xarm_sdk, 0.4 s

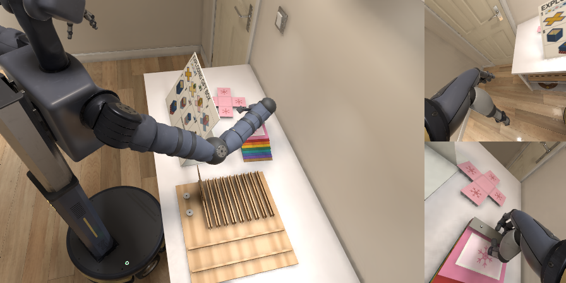R 667 -315 39, 0 -5 -100, 68 74 -4, 10, tips 17 29 107, 18 63 108, 6 45 64, -10 42 57, -22 41 52. L 317 374 342, 0 0 -100, -100 0 0, 96, tips 15 12 123, 21 -106 124, 4 -106 125, -13 -107 122, -28 -104 102. Base. Camera -168 -729 1002, 50 38 -78, 66 -75 6
right.set_servo_cartesian([666.5, -314.9, 39.5, -178.0, 2.0, 137.5])
right.set_gripper_position(91)
right.move_thumb(16.8, 28.7, 106.6)
right.move_index(17.6, 63.3, 107.9)
right.move_middle(6.4, 44.7, 64.3)
right.move_ring(-10.5, 42.4, 57.2)
right.move_little(-21.8, 41.1, 52.4)
left.set_servo_cartesian([317.1, 374.2, 342.2, 180.0, 0.0, -90.0])
left.set_gripper_position(850)
left.move_thumb(15.0, 12.0, 123.1)
left.move_index(21.1, -105.7, 124.2)
left.move_middle(4.0, -106.2, 125.3)
left.move_ring(-12.6, -106.9, 121.5)
left.move_little(-28.1, -104.4, 102.2)
base.move(0.0, 0.0, 0.0)

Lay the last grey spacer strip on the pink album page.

right.set_servo_cartesian([666.6, -314.9, 35.2, -178.0, 2.0, 137.5])
right.set_gripper_position(0)
right.move_thumb(16.4, 30.6, 104.9)
right.move_index(18.4, 58.9, 106.3)
right.move_middle(6.4, 44.2, 65.2)
right.move_ring(-10.6, 42.6, 56.8)
right.move_little(-21.2, 40.2, 53.1)
left.set_servo_cartesian([316.8, 374.1, 342.2, 180.0, 0.0, -90.0])
base.move(0.0, -0.2, 0.0)
